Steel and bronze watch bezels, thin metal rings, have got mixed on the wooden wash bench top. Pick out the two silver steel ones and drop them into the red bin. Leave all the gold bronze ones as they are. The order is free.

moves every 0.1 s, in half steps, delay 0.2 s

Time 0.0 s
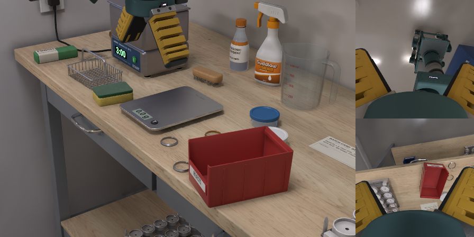C527 R488577451500600500443500582087e434512388 L421577537500600500557500418087e347512499

hold
R501510509503506499500
R500524520507514499493
R500542535512522498500
R500556546514528497489
R501562548514532497500
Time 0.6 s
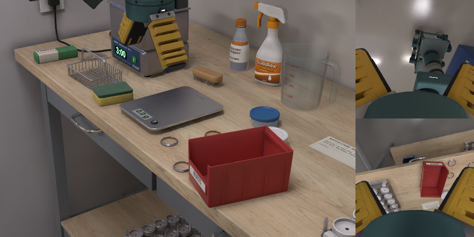C527 R488581455501600505451496587081e435512390 L421577537500600500557500418087e347512499

R501564550517534496495
R500562552519534497500
R498560551517534496495
R501560550517534496500
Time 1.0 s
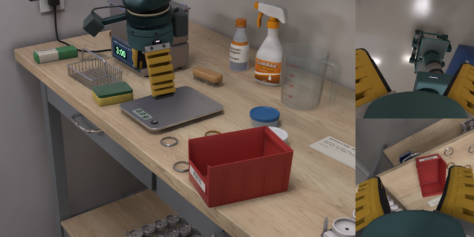C527 R488595466505599515473487595073e438514396 L421577537500600500557500418087e347512499

R501564550517534496494
R501564550517534496500
R501562550517534496495
R500562552519534497500
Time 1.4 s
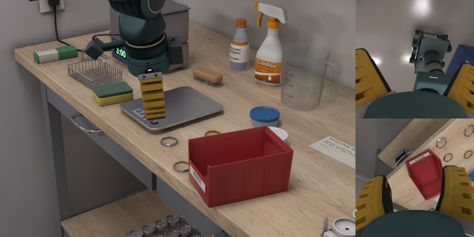C527 R488608476512596524497476597064e440517406 L421577537500600500557500418087e347512499

R501560550517534496494
R501560550518534494500
R501560548518534494495
R501554544517534496500
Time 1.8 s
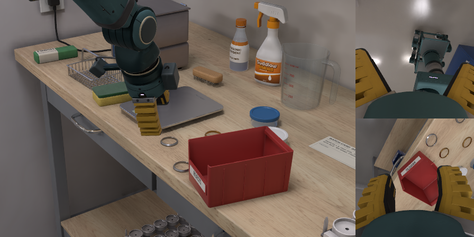C527 R488621487522592532520464591056e440522419 L421577537500600500557500418087e347512499

R502546538517534496494
R502542531517534496500
R503540529517534496500
R507552535517532496500
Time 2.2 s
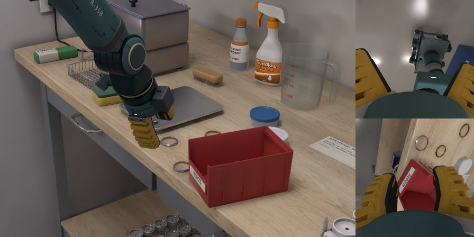C527 R488632495532588536541453578048e436527434 L421577537500600500557500418087e347512499

R512568544515528495500
R516580544514528497500
R520582539515532495500
R521568526515528495500
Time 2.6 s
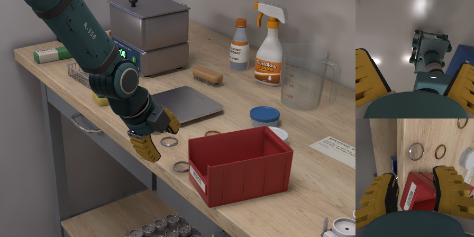C527 R490646504542583537556444561048e432539450 L421577537500600500557500418087e347512499

R515548517510520498500
R510524507507512499500
R504510502503506499500
hold
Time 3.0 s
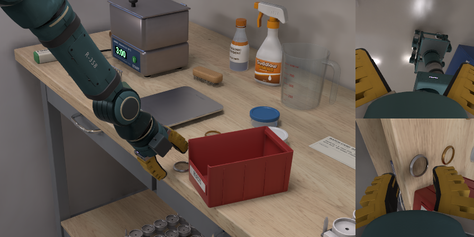C527 R494657508549579536564439547048e430550459 L421577537500600500557500418087e347512499

hold
R500504500500500500503
R501516503
R501530503
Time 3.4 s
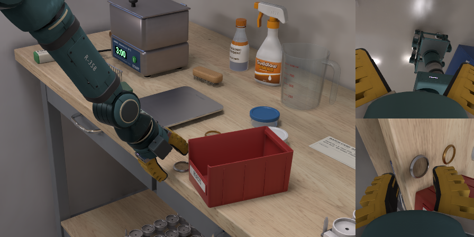C527 R494657508550579536564439546048e430551460 L421577537500600500557500418087e347512499

R501538503
R502538501500500500503
R502528501501500498493
R498518499
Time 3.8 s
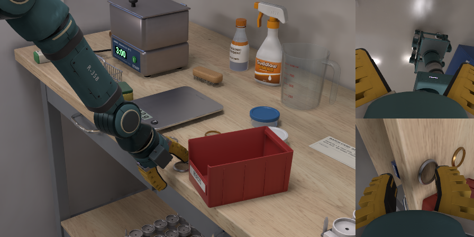C527 R494664509550579536564439546052e432556462 L421577537500600500557500418087e347512499

R490510493
R481504488
R478504484
R478504484499500502484
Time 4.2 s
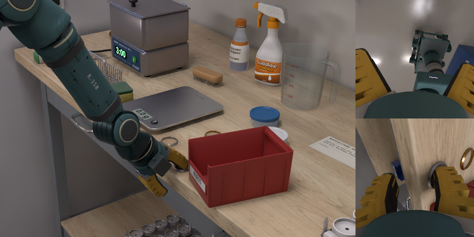C527 R493666508551578536563438546048e431557463 L421577537500600500557500418087e347512499

R485502489
R489508491497500501474
R498504499501500498500
R500504500504500495486
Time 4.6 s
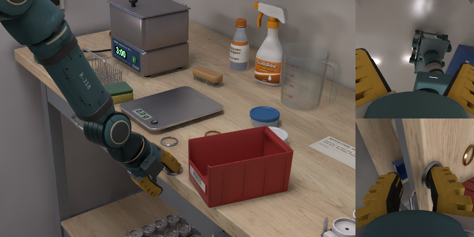C527 R491665506552577537562436545027e430555462 L421577537500600500557500418087e347512499

R506502502507500490500e486512512
R507498503507500490489
R506498502
R501504498500500500500
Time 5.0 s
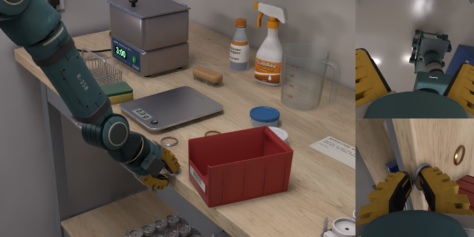C527 R492663507557571542557429541002e427556464 L421577537500600500557500418087e347512499

hold
R501502498
R501488498
R502468501
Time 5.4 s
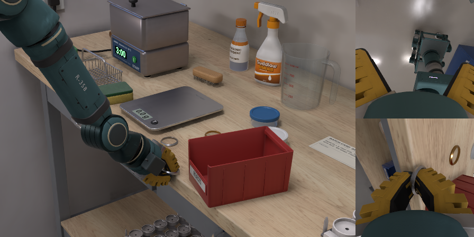C527 R492663507557570542557429541000e427556464 L421577537500600500557500418087e347512499

R513442510
R522432516
R517454511
R507482505
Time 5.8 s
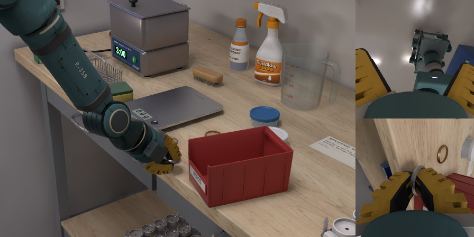C527 R495653509557571542557429541000e427550460 L421577537500600500557500418087e347512499

hold
hold
hold
R500472500
R503440499
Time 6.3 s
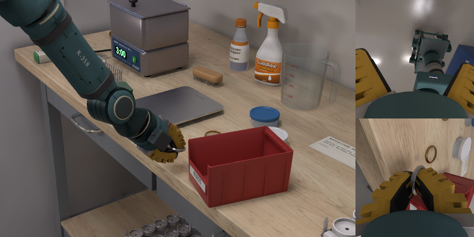C527 R495651510557571541557429541000e426548460 L421577537500600500557500418087e347512499

R505416498
R513414495
R540430487
R568454477
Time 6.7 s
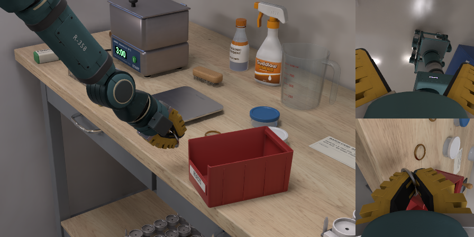C527 R496638509557571542557429541000e424539454 L421577537500600500557500418087e347512499

R588484467
R591502469
R594510468
R590510466
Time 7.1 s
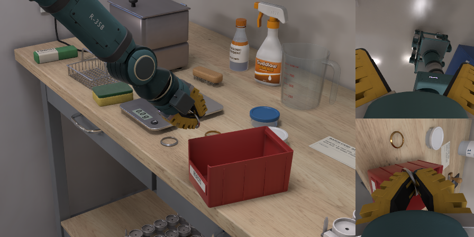C527 R511630504557571541558430542000e436538446 L421577537500600500557500418087e347512499

R573508472
R552506481
R526504489
R508502497
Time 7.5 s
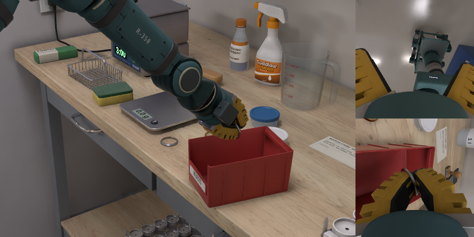C527 R528632498557571541558429541000e450542439 L421577537500600500557500418087e347512499

hold
hold
R500500500
hold
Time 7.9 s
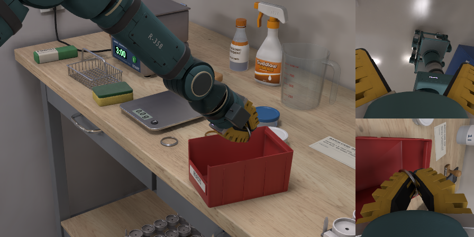C527 R530632498557571541557429541000e451543439 L421577537500600500557500418087e347512499

hold
hold
R500500500500502500516
hold
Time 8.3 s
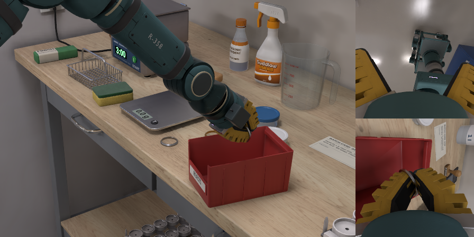C527 R530632498557571541557429541000e451543439 L421577537500600500557500418087e347512499

hold
hold
hold
hold
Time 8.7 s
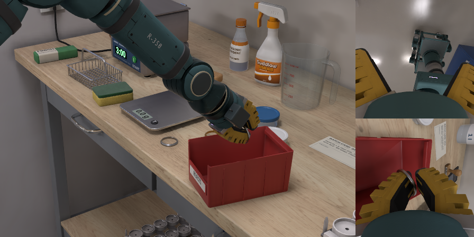C527 R530632498558571541558429541024e450543439 L421577537500600500557500418087e347512499

hold
hold
R483490515499498502500
R462482529496498505500
R439480546492500508500
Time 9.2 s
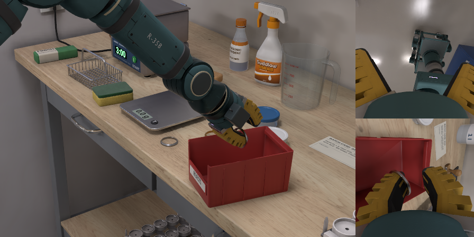C527 R530632498557571541558430541024e449542440 L421577537500600500557500418087e347512499

R427486554491502511500
R422494561493500512500
R423504559493500512510
R426520558490500513500e454516542
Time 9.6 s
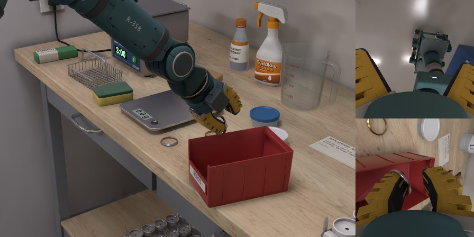C527 R517628508553576538562435545024e437540448 L421577537500600500557500418087e347512499

R427536556490500513523
R432550554490500513500
R435558551490500513514
R439558548490500513500
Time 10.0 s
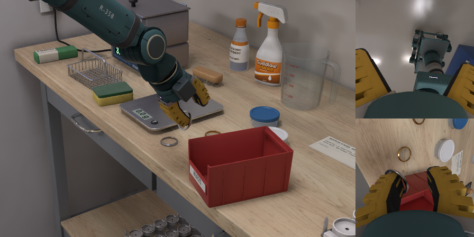C527 R501634520545583532568445549048e428546457 L421577537500600500557500418087e347512499

R438560545492500514508
R444566539492500514500
R456572532490500513500
R474566520491498511500
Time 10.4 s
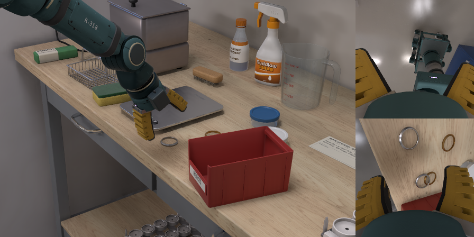C527 R487646530537589526573455552070e423556465 L421577537500600500557500418087e347512499

R490550509494498508500
R499524502498500506500
hold
R500500500
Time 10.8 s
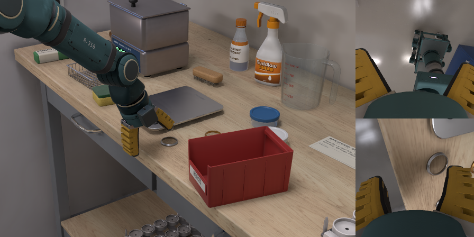C527 R482659533530593521575464555071e425565469 L421577537500600500557500418087e347512499

hold
R500502500
R502512501
R505524504
R507530505
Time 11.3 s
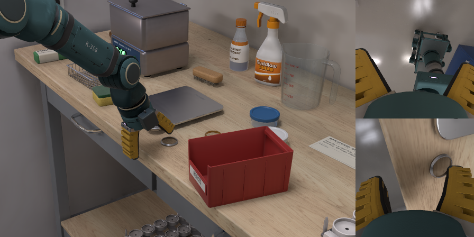C527 R483659533529593521576464555071e425566469 L421577537500600500557500418087e347512499

R507528503502502501500
R504524502
R496518498
R481510488
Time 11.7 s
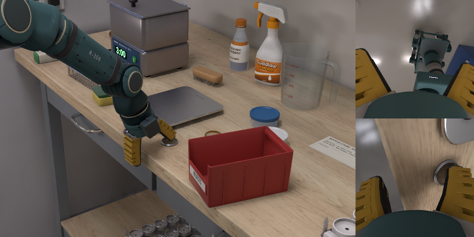C527 R484665534529593521576464554071e427571470 L421577537500600500557500418087e347512499

R468506478
R460504472
R460504470
R460504472
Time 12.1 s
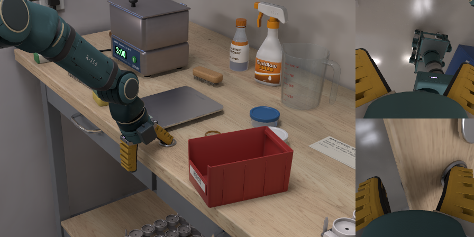C527 R480667531529593522576463554073e423567470 L421577537500600500557500418087e347512499

R463504474497500501486
R473504482
R489502491500500500470
R504498502506500492500
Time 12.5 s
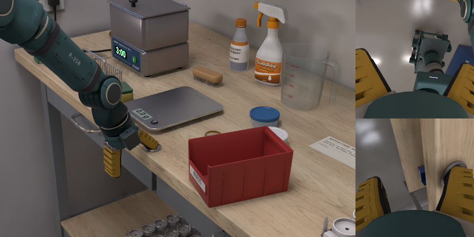C527 R472667525530593521576464554073e419562469 L421577537500600500557500418087e347512499

R512494507511500483460
R510502507513500479470
R508510506513500479475
R512508507513500479500
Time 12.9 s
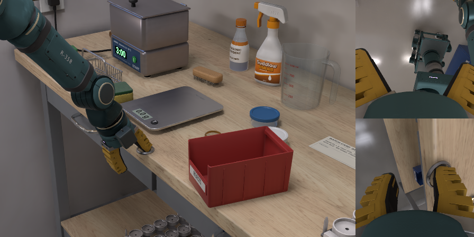C527 R473664527538588528572453551034e414561470 L421577537500600500557500418087e347512499

R509508504513500479492
R512506507515500480500
R512504507514500482491
R508502506510500487500
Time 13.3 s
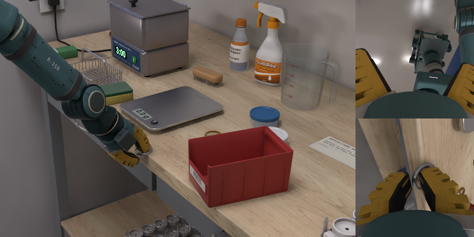C527 R476664528552577537562436545010e406565473 L421577537500600500557500418087e347512499

R504504502
hold
R504502502
R504486502
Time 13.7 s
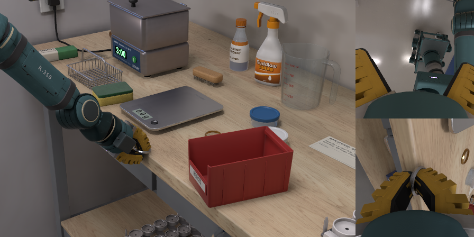C527 R477663529558570542557429541000e403567474 L421577537500600500557500418087e347512499

R508468506
R522448516
R535438526
R537452524
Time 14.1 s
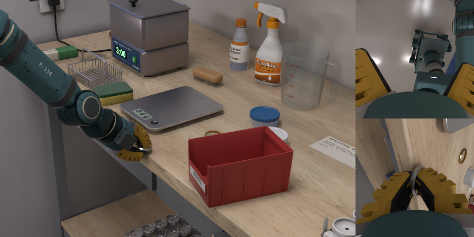C527 R478659530558570542557429541000e404563472 L421577537500600500557500418087e347512499

R521480513
hold
hold
hold
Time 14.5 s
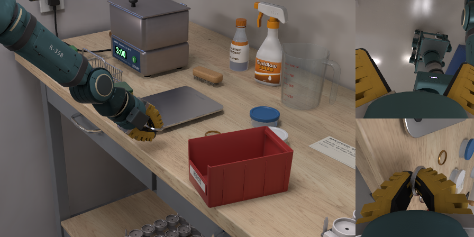C527 R484651534557571542557429541000e407561471 L421577537500600500557500418087e347512499

hold
R519484486
R537464470
R553448457
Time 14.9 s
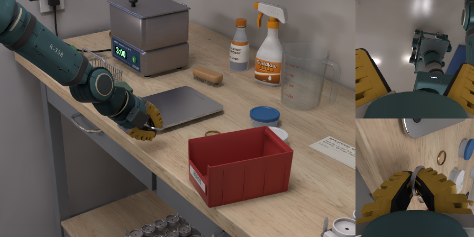C527 R484651533557570542557429541000e409560471 L421577537500600500557500418087e347512499

R559444453
R561442452
R564442451
R566450447
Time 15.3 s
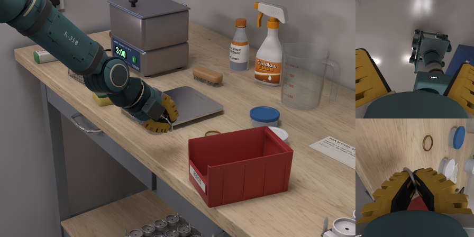C527 R495640525558570542557429541000e420548462 L421577537500600500557500418087e347512499

R569458444
R574478442
R575496440499502502500
R578508439
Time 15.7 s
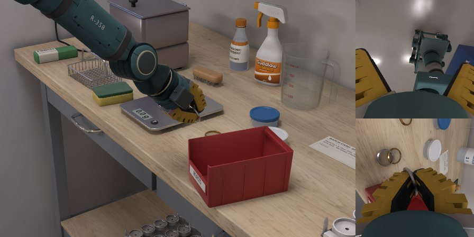C527 R510630513558570542557429541000e433541451 L421577537500600500557500418087e347512499

R578510439500500500500
R561510452
R543506464
R520504483
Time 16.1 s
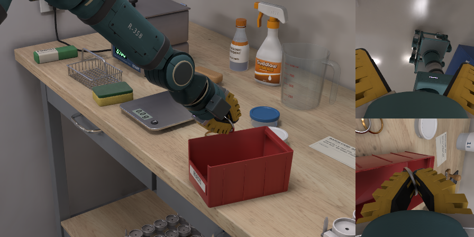C527 R526631501558571541558429541000e448542441 L421577537500600500557500418087e347512499

hold
hold
hold
hold
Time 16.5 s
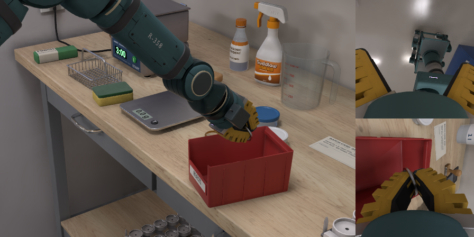C527 R530632498557571541558429541000e450543439 L421577537500600500557500418087e347512499

hold
R499500502
hold
hold
hold
R500500500500500500516
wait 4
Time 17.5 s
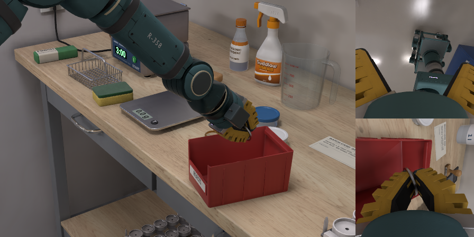C527 R530632498557571541558429541000e450543439 L421577537500600500557500418087e347512499

hold
hold
hold
hold
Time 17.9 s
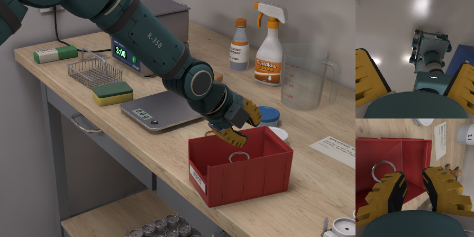C527 R530632498557571541558429541024e450543439 L421577537500600500557500418087e347512499

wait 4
R501500498
hold
hold
hold
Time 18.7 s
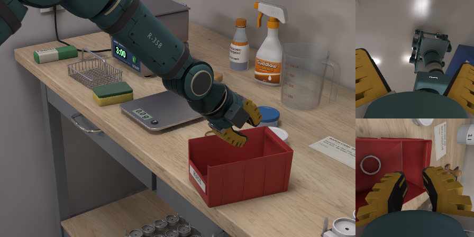C527 R530632498557571541558429541024e450543439 L421577537500600500557500418087e347512499

R494476498
R487452495500500500512
R474428495
R465422496498500499540
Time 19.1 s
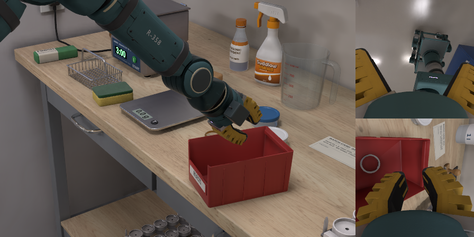C527 R529627497558571541558429541024e448539438 L421577537500600500557500418087e347512499

R458416502498500499540
R455422505500500500540
R461440505500502500540
R472460504500502500527
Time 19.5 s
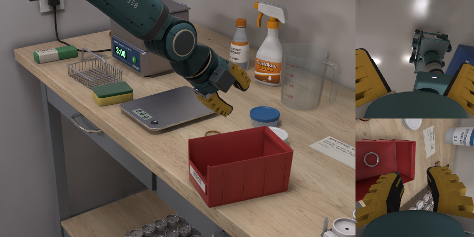C527 R520610497558570541557429541060e437528435 L421577537500600500557500418087e348512499

R486480503
hold
hold
hold
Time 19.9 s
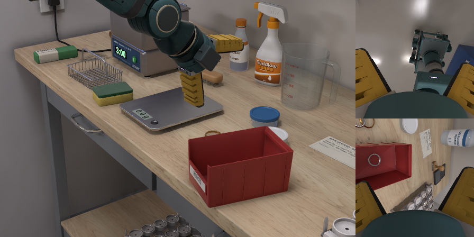C527 R517604497558570541557429541087e431525434 L421577537500600500557500418087e347512499

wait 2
R492512508497504507500
R482526516493508517500e498514521
R472538525493512523500
R467544527491516527500
